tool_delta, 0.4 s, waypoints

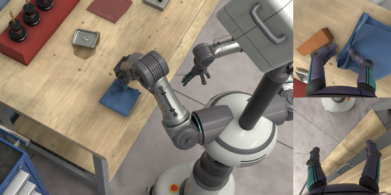R 261 1400 819, 1 100 1, -96 1 -29, 83, tips 0 -50 96, 8 49 97, -8 49 97. L 3 1410 804, 4 97 23, -19 24 -95, 21, tips 0 16 96, 8 -15 96, -8 -16 97. Camera 2334, 5 88 47, 100 -5 0

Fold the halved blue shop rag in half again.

R500500500t500500500i500499500m500500500 L498461460473500500501t500501500i500500500m500499501
